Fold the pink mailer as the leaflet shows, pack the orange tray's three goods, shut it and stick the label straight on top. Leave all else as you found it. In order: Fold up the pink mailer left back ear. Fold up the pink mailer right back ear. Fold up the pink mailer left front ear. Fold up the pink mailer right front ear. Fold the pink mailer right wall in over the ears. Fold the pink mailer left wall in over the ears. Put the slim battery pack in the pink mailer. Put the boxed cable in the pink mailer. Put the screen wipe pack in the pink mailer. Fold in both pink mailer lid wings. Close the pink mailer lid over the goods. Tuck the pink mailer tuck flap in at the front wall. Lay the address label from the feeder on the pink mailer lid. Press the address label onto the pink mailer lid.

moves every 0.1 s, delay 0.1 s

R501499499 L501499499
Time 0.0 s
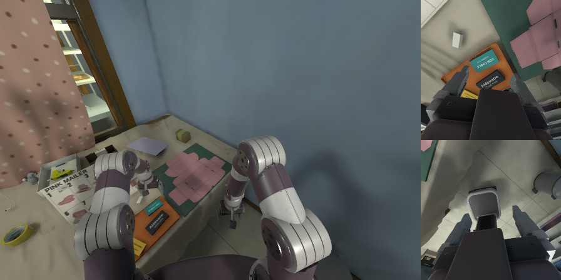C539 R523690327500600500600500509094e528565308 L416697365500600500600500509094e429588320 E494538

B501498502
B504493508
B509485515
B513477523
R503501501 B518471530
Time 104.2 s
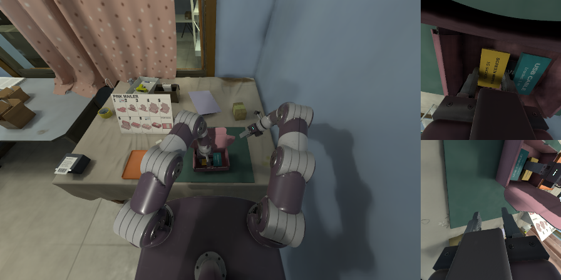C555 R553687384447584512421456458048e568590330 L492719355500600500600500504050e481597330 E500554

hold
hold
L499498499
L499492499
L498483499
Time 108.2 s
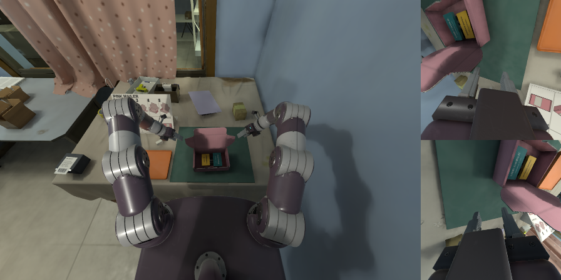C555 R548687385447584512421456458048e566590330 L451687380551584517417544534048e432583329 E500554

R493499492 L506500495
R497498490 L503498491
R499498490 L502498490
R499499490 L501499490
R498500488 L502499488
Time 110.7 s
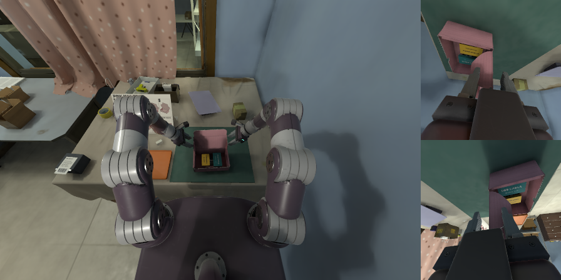C555 R529686375447584512493510401048e555582326 L470685372551584518484489598048e443578326 E500554

R493497499512482497500 L507498500511518503500
R494497498511483498500 L506497499511517503500
R494497499510483498500 L505497498510517503500
R494497498510483498500 L506497499510517504500
R495503490509486498500 L505503492509514503500
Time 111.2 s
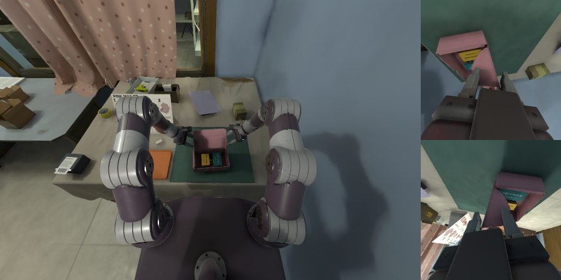C555 R526685375447584512527530409048e552581325 L473684372552584517519469593048e445578325 E500554

R497512477507490499500 L504512479507510502500
R498517472504493499500 L503516474504506501500
R499517477502496499500 L503514478502503500500
R499515483501497500500 L502514484502502500500
R500515486502497500500 L501514488503503501500
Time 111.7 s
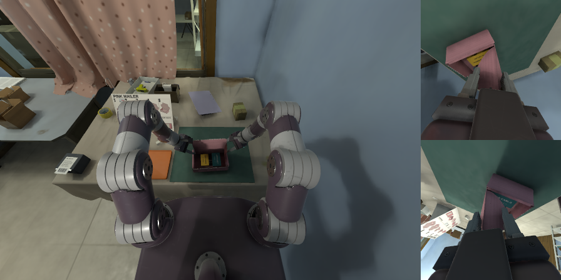C555 R525691366447584513541539418049e552582324 L475691363552584518534461586049e447580323 E500554

R500516488504497499500 L502515489504503502500
R500517489505498499500 L502516491506503502500
R500517491505498499500 L501515493506503501500
R501515494505497499500 L500514495505502501497
R502511497503498499500 L499510497503502501509
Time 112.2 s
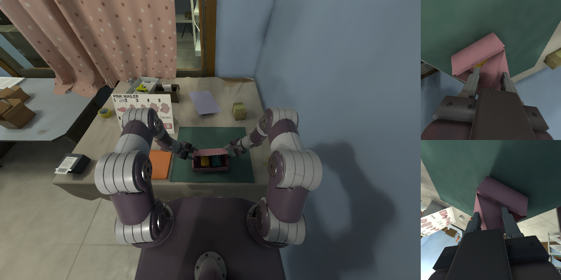C555 R525700361447583518547547425048e553589323 L476700358551583523540453579047e447587322 E500554

R504506498501499499500 L496505498
R505502498 L495502499
hold
hold
hold
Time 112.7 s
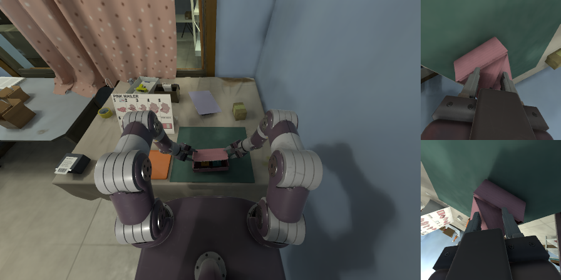C555 R527702360447583519548547426048e554590323 L474702358551583523541453578048e446588321 E500554

hold
hold
hold
R505498500500500500512
R510494502498502500540
R511485504491511501535
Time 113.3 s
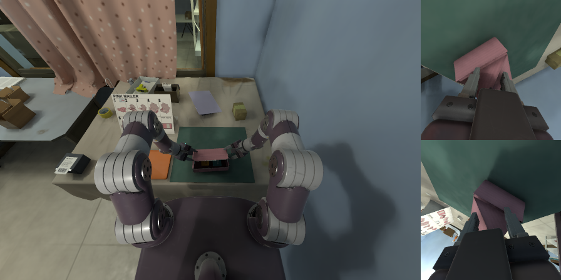C555 R529701361447583518547546425087e556589323 L474701358551583523541453578048e446588321 E500554

R509476506483520503500
R508471506479524504500
R507471506479524505500
R502477507479524505500
R496485508478524505500
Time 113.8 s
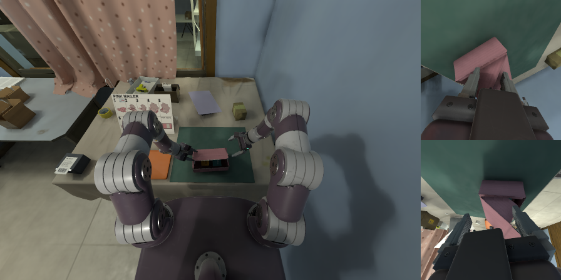C555 R532688364447584511511520403094e557580323 L474701358551583523541453578048e446588321 E500554

R489495509478524505500
R483503510479524505500
R478508510479525504500
R475510511479525504500
R474510511479525505500
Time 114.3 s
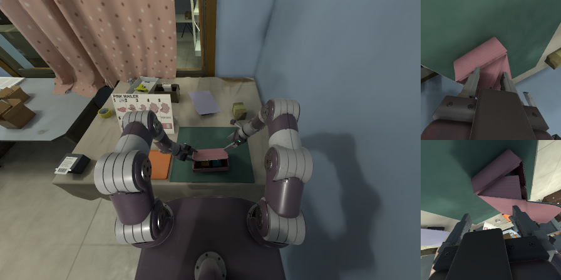C555 R524689369443582502465478409094e554583328 L474701358551583523541453578048e446588321 E500554

R475510510480525505500
R479511508481523504500
R484515507483521504500
R488526505490513503500
R491534503
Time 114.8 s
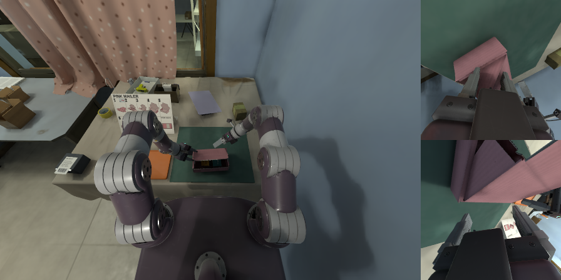C555 R513696375436577499437447443094e549594334 L474701358551583523541453578048e446588321 E500554

R496524498
R500508493 L500499499500500500508
R501500493 L495497499
L490492498500500500460
L489476494499498500460
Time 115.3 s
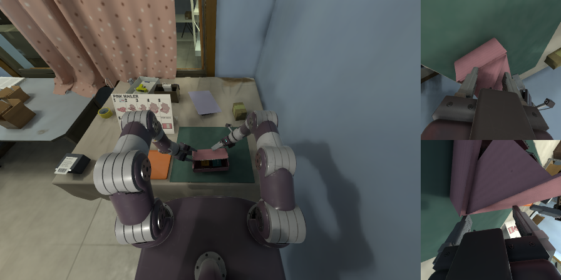C555 R511704374436577499437446445094e548602335 L473701358551583523541453578054e445588321 E500554

L491461489498495499461
L498460485493488495500
L508466483487480492500
L519467481485476491500
L527469478485475491500
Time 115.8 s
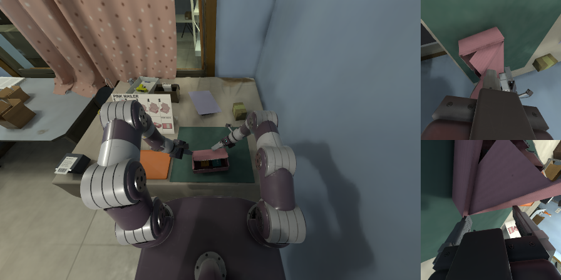C555 R511704374436577499437446445094e548603336 L472683351552582524518462591000e444572313 E500554

L532479480485475490500
L534490484485475490500
L539498485484475490500
L544502484485475490500
L547503483485475490500
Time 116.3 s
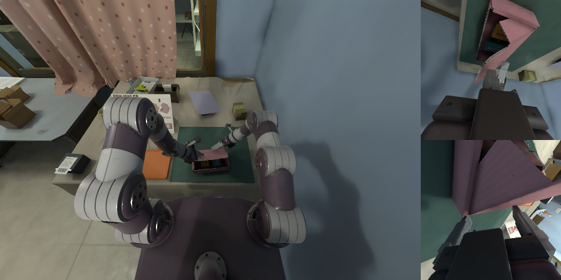C555 R511704374436577499437446445094e548603336 L491676342554580526468490594000e455563305 E500554

L547501483485475490500
L544501484486477491500
L537501487489481493500
L522500492494489495500
hold
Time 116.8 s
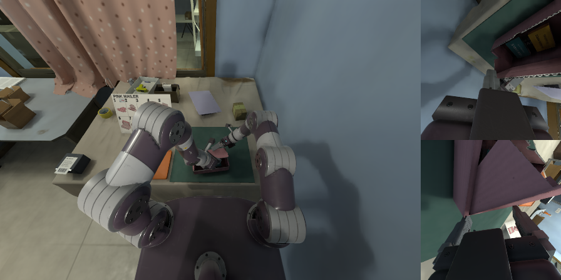C555 R511704374436577499437446444094e548603336 L513677334553579529434518573000e471564300 E500554

L500499499
hold
L500499499500500500500
hold
L500499501500498500500
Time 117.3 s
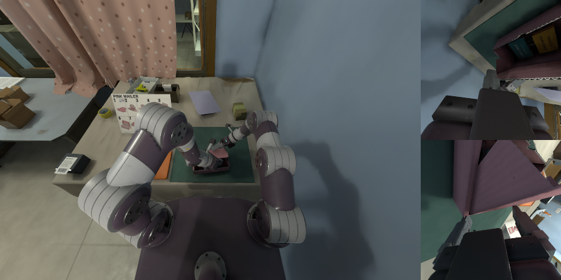C555 R511705374436577499437446445094e548603336 L513677334554579529433519571000e472565299 E500554

L502497504500494500500
L503501502500494500500
L502511495500497500500
L501519489
L501521486
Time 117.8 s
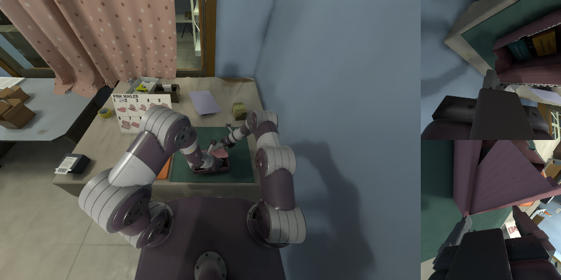C555 R511705374436577499437446445094e548603336 L514681333552579532428520567000e475568300 E500554

L500521488
L500522490
L500520495
L500517500
L499515502
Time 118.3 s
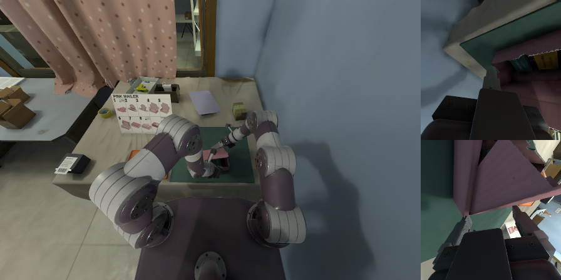C555 R511704374436577499437446445094e548603336 L515692330552579532428520567000e479576302 E500554

L498514502
L498513504
L499512507
L498510509
L497508512
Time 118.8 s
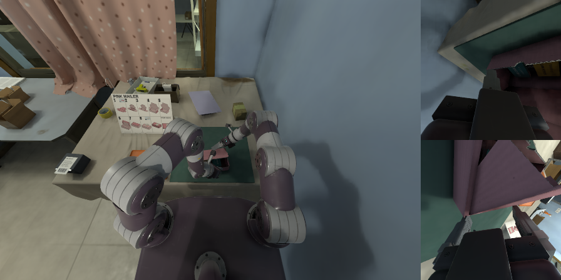C555 R511705374436577499437446445094e548603336 L514700333552579532428520567000e480586308 E500554

L497508515
L496508519
R500503498 L497507517
R500506498 L499505508
R500509496 L500503501
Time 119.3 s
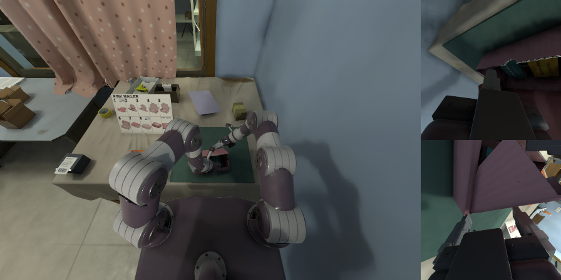C555 R511705375435576500436446445094e548603336 L513705341552579533428519567000e478590313 E500554

R500510494
R500511493
R499509496 L500499498
R499507498 L500499497
R499506499 L500498496
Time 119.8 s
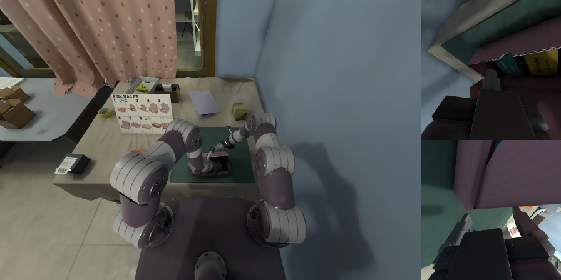C555 R511709373435576499437446445094e548607336 L513705341552579533428519567000e478591313 E500554

R499505498 L498495491
R499505497 L493489483
R500506496 L485482479
R500508495 L475477479
R500509494 L466475483
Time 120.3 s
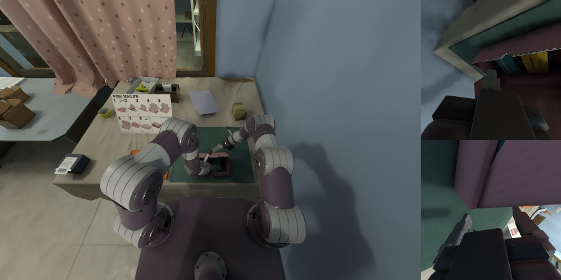C555 R511711374435576500437445445094e548609337 L507697333552579533428519567000e474583309 E500554

R500510493 L458476487
R499509493 L457479491
L462485494
R499501497e497501499 L473491496e476491504
R501490502 L487496498
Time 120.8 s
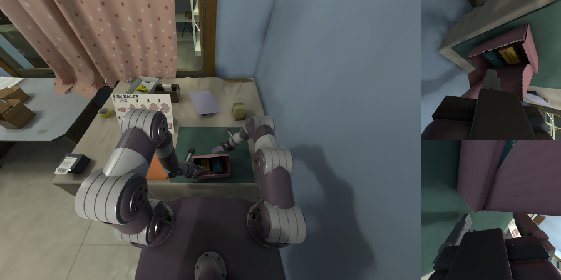C555 R511714373435576499437445446094e548611337 L488688329552579533428520567000e458574307 E500554

R501477505 L497499499
R500462506
R498456503502497498500
R497461499504492495500
R498472496507486490460
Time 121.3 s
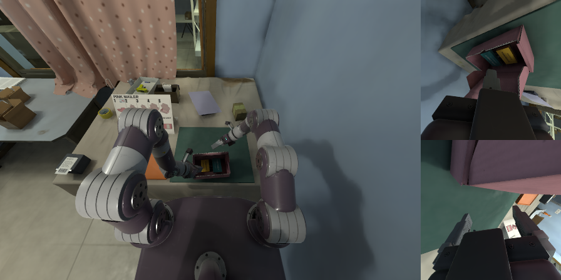C555 R511697375439579499437450440094e546596334 L486689329552579533428520567000e455574308 E500554

R499484495511480486460
R500490494513477484460
R500492493513475483460
R500493494513475483460
R500493494513476483485
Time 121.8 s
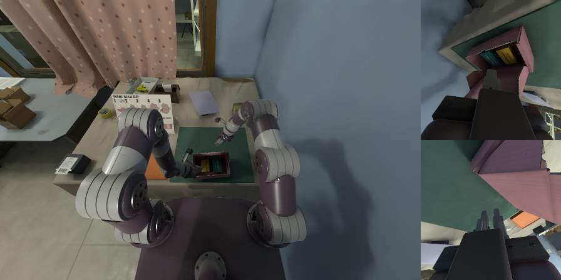C555 R511691372462593498456480412001e539586330 L486689329552579533428520567000e456574308 E500554

R500493494513476483500
R500493495513475483500
R501493496513476483500
R501492496514476483500
R500493497511482487500
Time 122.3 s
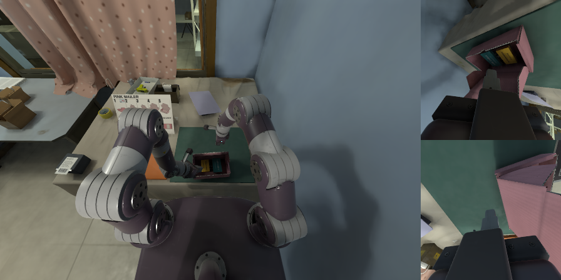C555 R511688370491599511499511401000e529577323 L486689329552579533428520567000e456574308 E500554

R499496498505491494500
hold
hold
hold
hold
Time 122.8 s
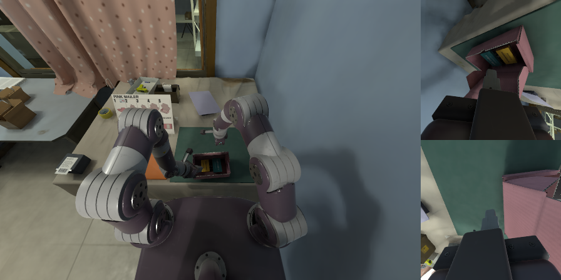C555 R511687370498598517512517402000e525574320 L486689329552579533428520567000e456574308 E500554

R501499500 L500499500
R501499502500501500500 L500499502 B498499502
R502499504 L501499505500501500500 B495497505
R503499505500501500500 L501499507500502500500 B492496507
R505499507501502500500 L502499509 B490495509
R505499509501503500500 L501499511501502500500 B488494511
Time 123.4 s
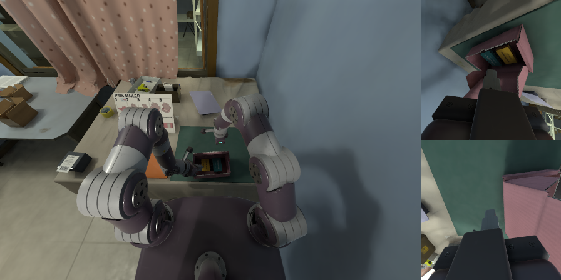C555 R512687372498599517511517402000e526575321 L487689332553579531429520568000e455574309 E500554

R505499511 L501499513501502500500 B488494512
R505499511500502500500 L502500513500502500500 B487494512
R504500510500503500500 L502499513500503500500 B487494512
R504499510 L501499511 B488494511
R504498509500502500500 L501499510500502500500 B490494510
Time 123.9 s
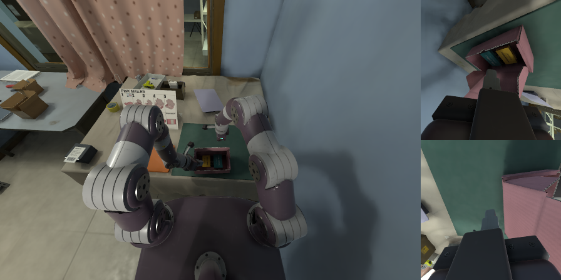C555 R514687378499598517506517402000e527578324 L487689340554579530433520571000e455575312 E500554

R504499507 L502499509 B492495508
R503500505501501500500 L501500506500501500500 B494497506
R502500502 L500499503 B496498504
R500499500 L499499501
hold
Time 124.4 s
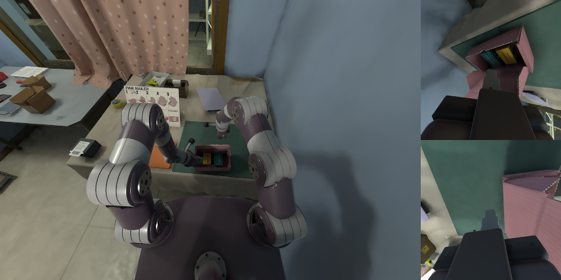C555 R516687382499598518504518402000e528579325 L488689343555579528434520572000e455575315 E500554

hold
R514499500501494506540 L486499497506512503540
R527499501502488511540 L471498494513524507540
R534500500503487513529 L466498496515528508532
R534501498504487513500 L467499501515529509500
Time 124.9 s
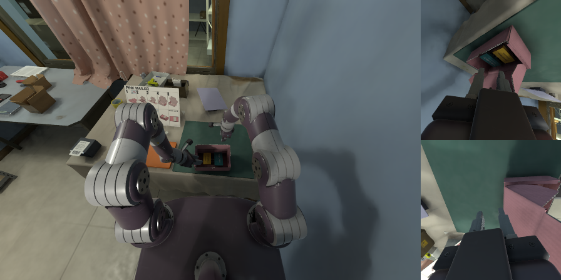C555 R523687382487597519513521403048e539578326 L480688342556579525451506587047e446575314 E500554

R531502493504486514500 L472500508515529509500
R527503486503485514500 L479501515515529509500
R523504482503485514500 L486503522515529509500
R519505479504486513500 L490504527515528509500
R513505477503489511500 L493503525515528508500
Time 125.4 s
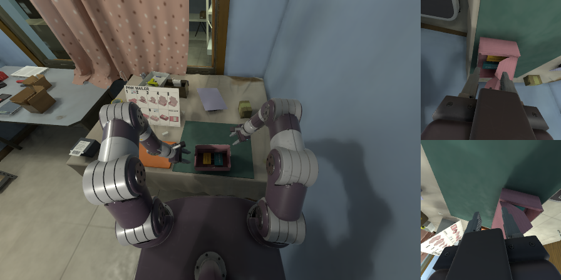C555 R538689376458589518531533411048e558582324 L468689350555581518505476597048e440578318 E500554

R506506475502492508500 L496503522514527508500
R498505477501495504500 L503504525509517506500
R492504480 L509504528504508503500
R493502488 L507502518
L503500506501500500500
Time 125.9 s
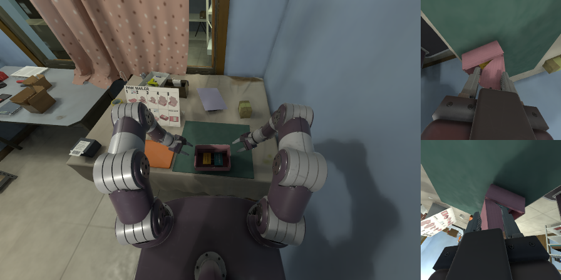C555 R539692365448584516536539415048e561584322 L468692364552584513539462584048e442582323 E500554

hold
hold
hold
hold
R487500498 L513501498
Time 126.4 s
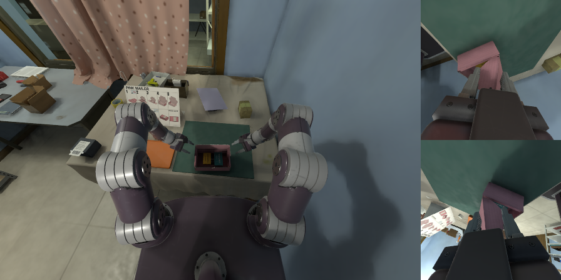C555 R538692364448584516536539415048e561583322 L469692365552584514539462584048e442583324 E500554

R475501496 L526502496
R477502494 L524502495
R486503493 L514503493
R493506492502499500500 L508506492502501500500
R496509493504497499500 L504510493504503500500
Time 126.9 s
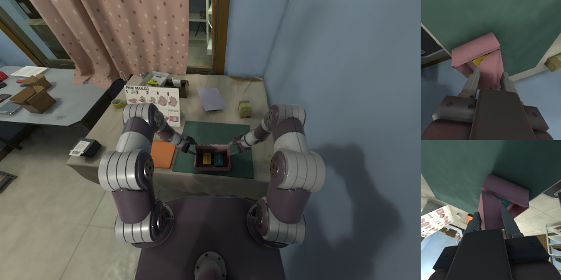C555 R529693362448584516536538415048e555583321 L478693363552584514539462584048e448583323 E500554

R498512494505497499500 L502513493505503500500
R499514494506497499500 L500514493506503501500
R500514496506497499500 L500514495506503501500
R501513496504498499500 L499512496504502501500
R501509495502499500500 L498509495502501501500
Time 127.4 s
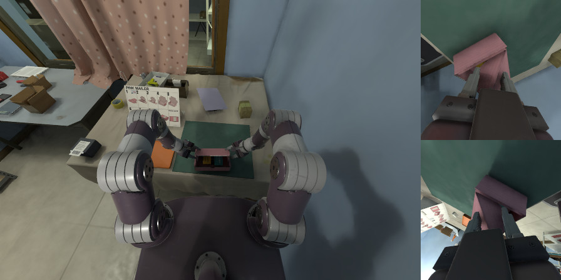C555 R528700360449583521542545421048e555588321 L479700360553583519544454577048e449588322 E500554

R502506494 L498506495
R503504494 L497504494
R503502495 L496502495500500500500
R502501496 L497501496
hold
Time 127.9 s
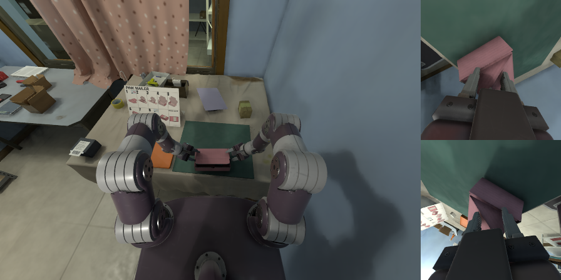C555 R530704357448583522542547423048e556591320 L477704358552583520545453576048e448591322 E500554

hold
hold
R505497500500500500512
R509493500499501500540
R510484502491510502534 L501499499
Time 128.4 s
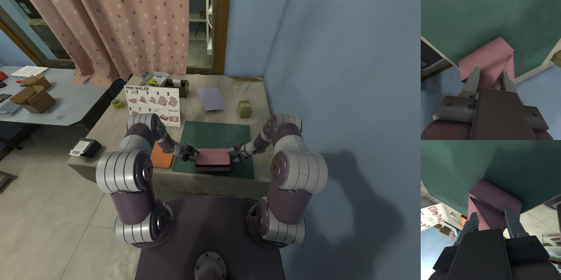C555 R532703357449583522542546422087e557590320 L477704358552583520545453576048e448591322 E500554

R509475504483520504500
R508471504480524506500
R506471505479524506500
R502476508478524506500
R497483510479525506500
